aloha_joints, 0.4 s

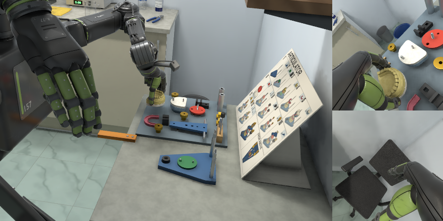R joints 148 61 -96 112 -84 114 -106, 356 -308 379, 0 0 -100, 86 -51 0, 96, tips 15 -12 123, 21 106 124, 4 106 125, -13 107 122, -28 104 102. L joints 104 68 -108 134 70 -114 145, 340 351 70, -1 0 -100, -13 -99 0, 64, tips 15 -8 125, 24 -86 126, 7 -88 125, -10 -43 56, -22 -42 51. Torso joints 377. Base. Camera 583 -726 645, -16 85 -49, 97 22 7
[1.812, 1.184, -1.879, 2.347, 1.225, -1.994, 2.529, 0.67, 0.015, -0.008, 0.125, 0.024, -0.086, 0.126, 0.007, -0.088, 0.125, -0.010, -0.043, 0.056, -0.022, -0.042, 0.051, 2.592, 1.056, -1.667, 1.960, -1.461, 1.997, -1.844, 1.00, 0.015, -0.012, 0.123, 0.021, 0.106, 0.124, 0.004, 0.106, 0.125, -0.013, 0.107, 0.122, -0.028, 0.104, 0.102, 0.377, 0.000, 0.000, 0.000]

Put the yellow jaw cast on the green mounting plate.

[1.830, 1.135, -1.887, 2.422, 1.009, -1.736, 2.034, 0.52, 0.016, -0.033, 0.122, 0.023, -0.077, 0.126, 0.006, -0.074, 0.123, -0.010, -0.043, 0.056, -0.021, -0.041, 0.051, 2.590, 1.059, -1.668, 1.966, -1.462, 1.995, -1.841, 1.00, 0.015, -0.012, 0.123, 0.021, 0.106, 0.124, 0.004, 0.106, 0.125, -0.013, 0.107, 0.122, -0.028, 0.104, 0.102, 0.378, 0.000, 0.000, 0.000]
